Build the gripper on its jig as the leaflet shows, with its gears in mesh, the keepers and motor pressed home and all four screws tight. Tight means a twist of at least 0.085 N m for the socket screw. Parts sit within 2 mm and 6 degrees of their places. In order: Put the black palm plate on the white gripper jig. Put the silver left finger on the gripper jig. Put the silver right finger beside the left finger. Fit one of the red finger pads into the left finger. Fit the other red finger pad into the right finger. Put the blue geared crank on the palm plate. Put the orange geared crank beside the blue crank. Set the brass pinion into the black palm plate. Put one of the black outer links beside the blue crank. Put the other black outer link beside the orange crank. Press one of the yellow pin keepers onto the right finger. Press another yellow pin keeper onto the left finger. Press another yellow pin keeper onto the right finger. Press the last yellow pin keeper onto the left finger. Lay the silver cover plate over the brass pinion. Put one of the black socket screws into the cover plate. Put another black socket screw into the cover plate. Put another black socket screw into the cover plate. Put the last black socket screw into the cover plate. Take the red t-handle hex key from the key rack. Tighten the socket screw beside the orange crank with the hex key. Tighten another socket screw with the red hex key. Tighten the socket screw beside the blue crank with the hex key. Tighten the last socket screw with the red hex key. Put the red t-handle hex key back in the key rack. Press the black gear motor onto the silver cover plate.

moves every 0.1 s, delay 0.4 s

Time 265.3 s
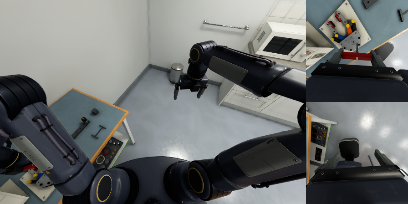C551 R536603342500600500600500506110e567534271 L351651276499600500582501557083e411547296

L500499492500446500500e496521521
L500499492500446500500e495521519
L500499492501446500500e494522516
L500499492501447500500e493521514
L500499492501446500500e493521513
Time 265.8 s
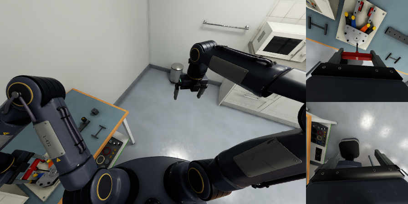C551 R536603342500600500600500506110e567534270 L351651272499600500505500600083e411555306

L500499492501446500500e492521512
L500499491500446499500e492521510
L500499491500445499500e492519508
L500499492501446500500e492519507
L500499492501446500500e492519507
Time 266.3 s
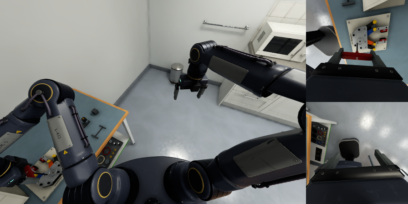C551 R536603342500600500600500506110e567534270 L350650268499600501412499547083e407569317

L500499492500446500500e492518505
L500499492500446500500e491518504
L500499493501451500500e492516503
L500499492501454500500e492513501
L500500494500461500500e493512500
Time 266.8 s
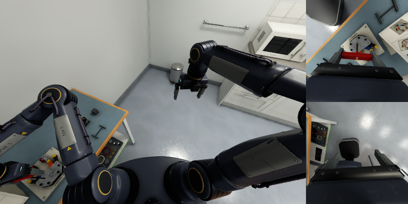C551 R536603342500600500600500506110e567534270 L350650264499600500415500448083e402579320

L501502495500470499500e495511502
L501505497500481500500
L501508498500490500500
L501506498500496500500
hold
